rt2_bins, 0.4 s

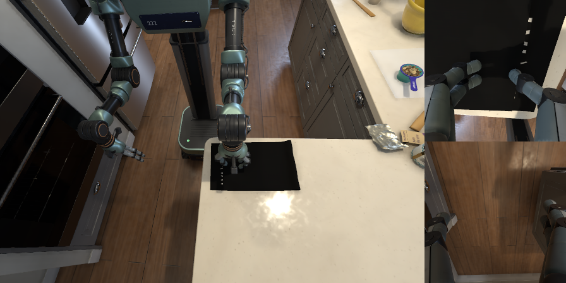R 544 -238 828, 0 0 -100, 0 100 0, 126, tips 0 -75 146, 12 74 147, -12 74 147. L 603 244 940, 1 2 -100, 3 -100 -2, 39, tips 0 28 146, 12 -27 146, -12 -27 146. Camera 859 242 1586, -47 -11 -88, -6 99 -9

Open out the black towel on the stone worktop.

0 128 128 128 128 128 128 0 128 128 128 128 128 128 128 128 128 128 128 124 128 128 128 177 128 128 128 128 128 128 128 128 128
